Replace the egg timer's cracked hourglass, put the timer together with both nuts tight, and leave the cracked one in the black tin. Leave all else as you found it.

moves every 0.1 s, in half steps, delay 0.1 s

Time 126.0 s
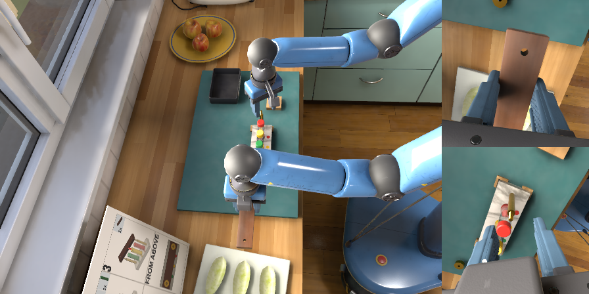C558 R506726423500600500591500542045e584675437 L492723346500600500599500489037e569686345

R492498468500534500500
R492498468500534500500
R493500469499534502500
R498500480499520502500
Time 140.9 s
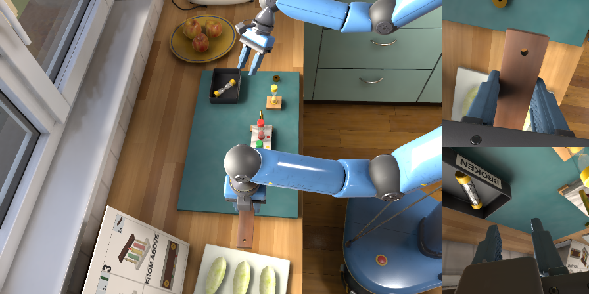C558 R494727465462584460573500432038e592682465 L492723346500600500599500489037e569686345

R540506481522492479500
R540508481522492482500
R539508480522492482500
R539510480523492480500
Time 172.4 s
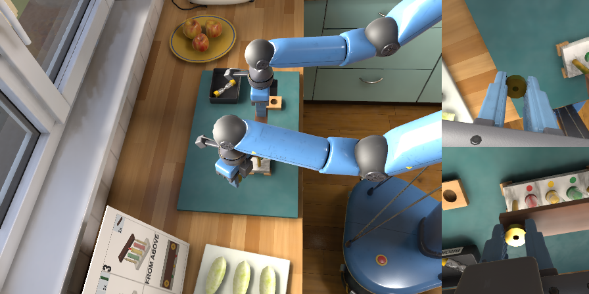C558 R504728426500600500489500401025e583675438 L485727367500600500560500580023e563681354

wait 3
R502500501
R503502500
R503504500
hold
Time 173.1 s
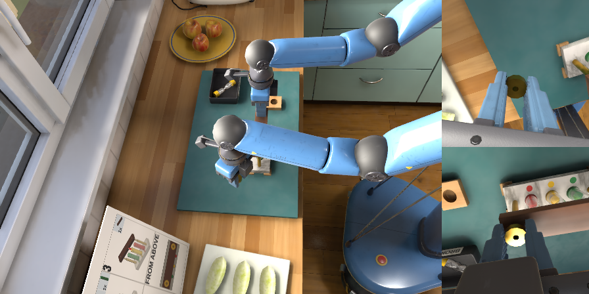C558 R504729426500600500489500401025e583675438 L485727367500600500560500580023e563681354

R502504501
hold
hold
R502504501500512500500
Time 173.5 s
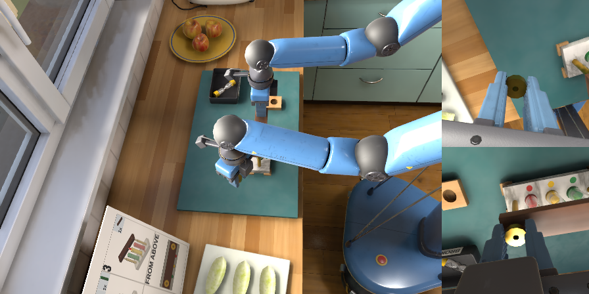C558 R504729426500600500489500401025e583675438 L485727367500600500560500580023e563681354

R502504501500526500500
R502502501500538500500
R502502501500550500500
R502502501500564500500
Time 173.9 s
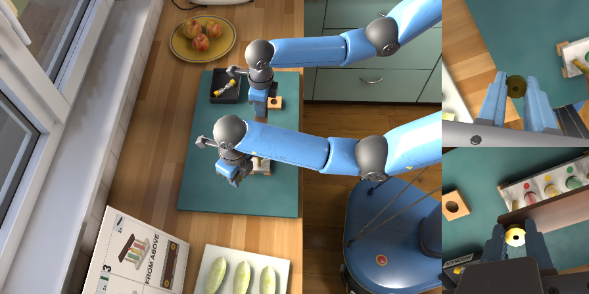C558 R504729426500600500467500405025e583675438 L485727367500600500560500580023e563681354

R502502501500576500500
R502504501500580500500 L502498501
R503504500500580500500
R503502500500580500500
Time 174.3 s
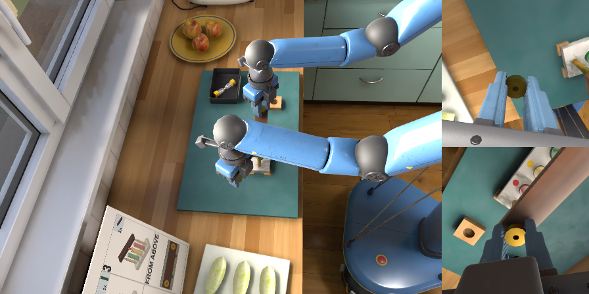C558 R504729425500600500422500438025e583675438 L485727367500600500560500580023e563681354

R502502501501580498500
R502502501501578498500
R504502501500578500500
R504502501500580500500
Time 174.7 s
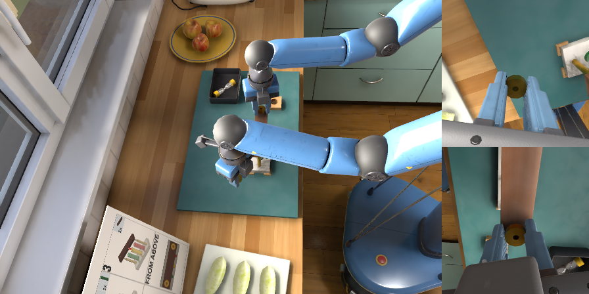C558 R504729425500600500401500485025e583675438 L485727368500600500560500580023e563681354

R504502501500580500500
R504502501498580499500
R503502502500580497500
R504502501500580497500
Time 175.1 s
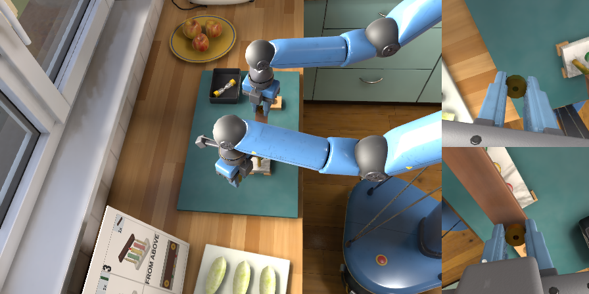C558 R504729425500600500414500551025e584675438 L485727368500600500560500580023e563681354

R504502501500578500500
R504502501501578498500
R504502501500580497500
R504502501498580499500
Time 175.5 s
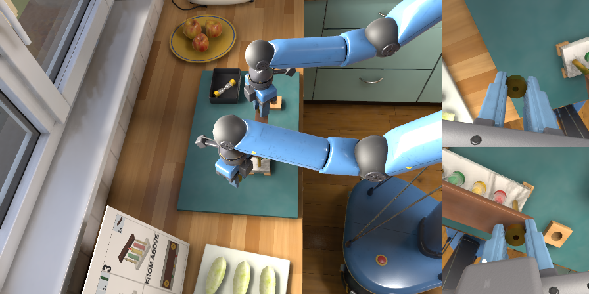C558 R504729425500600500458500591025e583675438 L485727368500600500560500580023e563681354

R504502501500580500500
R504502501500580500500
R504502498498578499500
R503502500500578497500
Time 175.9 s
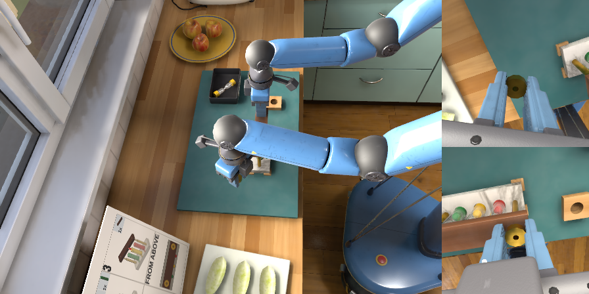C558 R504729426499600500517500599025e584675438 L485727368500600500560500580023e563681354

R503504500500580497500
R504504498500580500500
R506502499500578500500
R504502498500578500500
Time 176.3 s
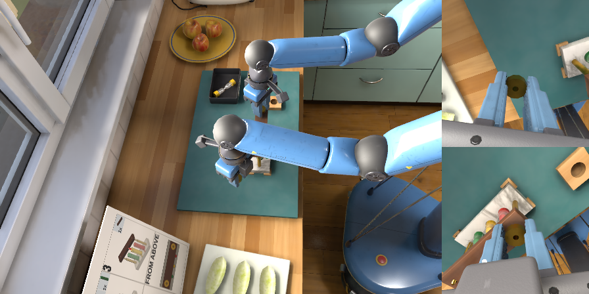C558 R504729426500600500564500577025e583675438 L485727368500600500560500580023e563681354

R504502498498580499500
R504502498498580499500
R504502498501580498500
R502502497501578498500
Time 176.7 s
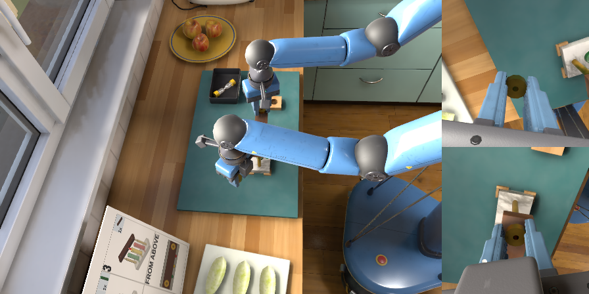C558 R504729426500600500598501519025e583675438 L485727368500600500560500580023e563681354

R504500498500578500500
R504500498500580500500
R503500500500580500500
R501500498498578499500
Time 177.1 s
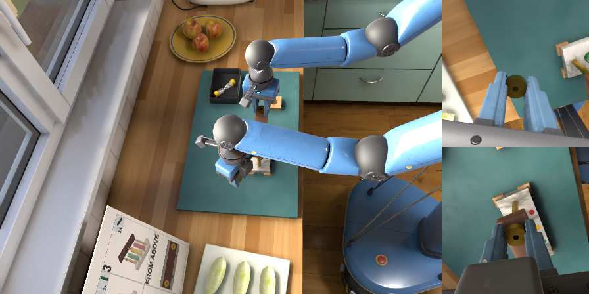C558 R504729426500600500592500460025e583675438 L485727368500600500560500580023e563681354

R501500498500576500500
R504500498500570500500
R504500498500558500500
R503502500500544500500
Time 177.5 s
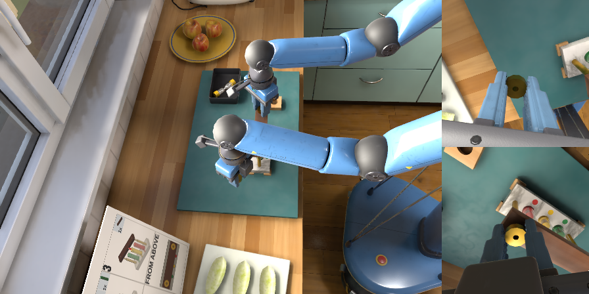C558 R504729426500600500562500421025e583675438 L485727368500600500560500580023e563681354

R503502500500530500500
R503502500500516500500
hold
hold
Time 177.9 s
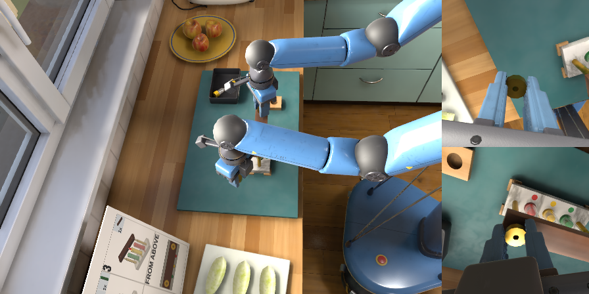C558 R504729426500600500540500408025e583675438 L485727368500600500560500580023e563681354

R503502500500500500514
R503502500500500500510
hold
R500500500500498500500
hold
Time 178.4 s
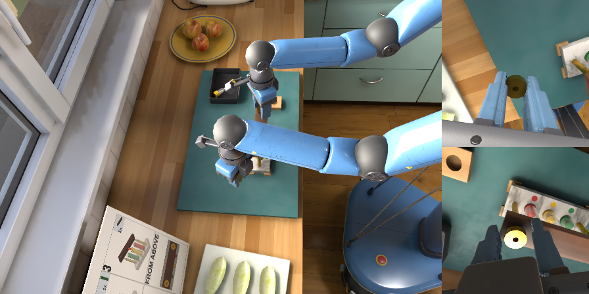C558 R505729426500600500540500408039e584675438 L485727368500600500560500580023e563681354

R500498500
hold
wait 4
R500500500500484500500
R500500500500466500500
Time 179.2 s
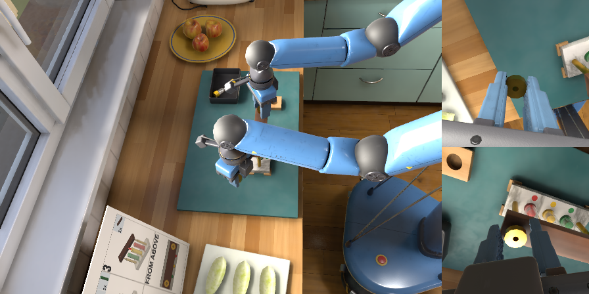C558 R505729426500600500540500408035e584675438 L485727368500600500560500580023e563681354

R500500500500448500500
R500498500500430500500
R500498500500412500500
R500498500500400500500
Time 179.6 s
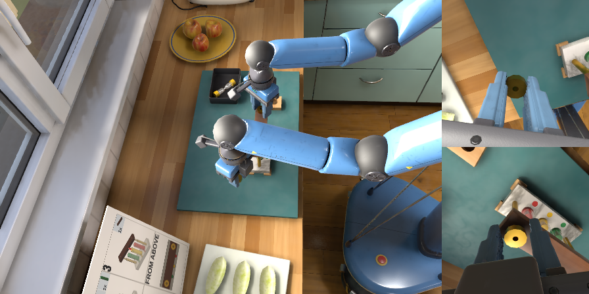C558 R504729426500600500572500431035e583675438 L485727368500600500560500580023e563681354

R500500500500396500500
R502500501500394500500
R503500500500392500500
R503500500500394500500
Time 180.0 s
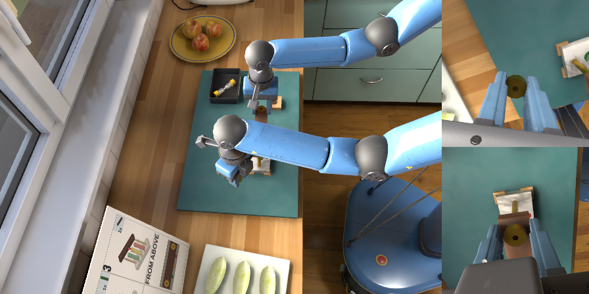C558 R504729426500600500600500502035e583675438 L485727368500600500560500580023e563681354

R501500498500394500500
R500500500500394500500
R500498500500392500500
R500498500500392500500
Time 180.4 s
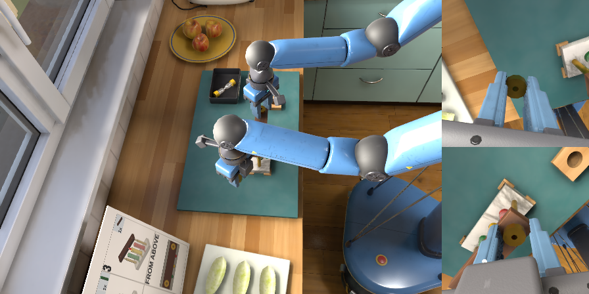C558 R504729426500600500567500574035e584675438 L485727368500600500560500580023e563681354

R500498500500394500500
R502500501500394500500
R502500501500394500500
R501498498500394500500
